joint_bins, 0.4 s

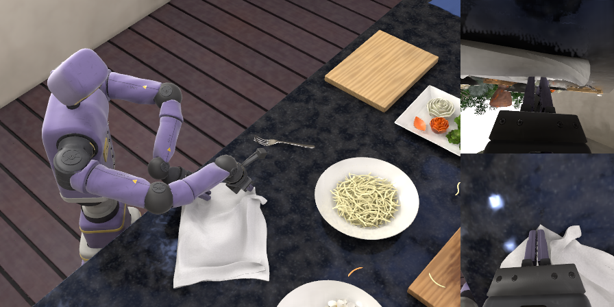R joints 84 27 -95 70 -97 53 4, 495 -67 16, 33 28 -90, 65 -76 0, 2. L joints 90 -6 -112 97 41 -84 -66, 368 -97 27, 69 -2 -73, 3 100 0, 8. Torso joints 402. Camera 503 -1168 1440, -3 66 -75, 100 -3 -6

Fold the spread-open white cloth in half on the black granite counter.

128 128 128 128 128 128 128 24 122 124 123 126 122 127 133 34 128
